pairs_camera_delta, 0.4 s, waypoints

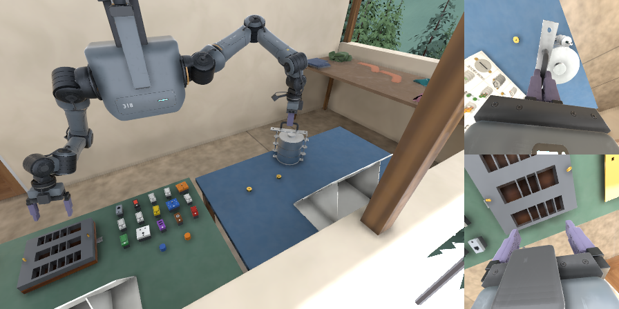R -677 226 868, -8 91 41, -93 7 -35, 94. L 287 -158 1136, 3 80 60, 24 -59 77, 9. Base. Camera 835, -3 -80 -60

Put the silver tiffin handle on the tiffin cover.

R: position x=+0 y=+0 z=+0 | L: position x=+45 y=-52 z=+93 rotation rx=+0.1 ry=+0.1 rz=-0.1 grip=-9 | base forward=+0 left=+0 turn_left=+0.0
